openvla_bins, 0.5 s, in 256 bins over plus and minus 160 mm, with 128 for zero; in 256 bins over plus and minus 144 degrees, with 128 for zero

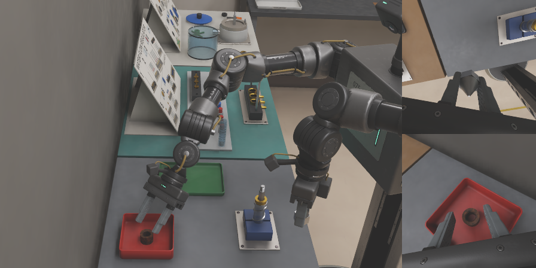R -139 236 1395, -48 87 -6, -76 -39 52, 51. L 224 181 1174, -4 83 56, 41 -50 77, 30. Camera 1900, 5 -83 -56

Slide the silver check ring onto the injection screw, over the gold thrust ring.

153 73 164 127 131 132 123 128 128 128 128 128 128 0
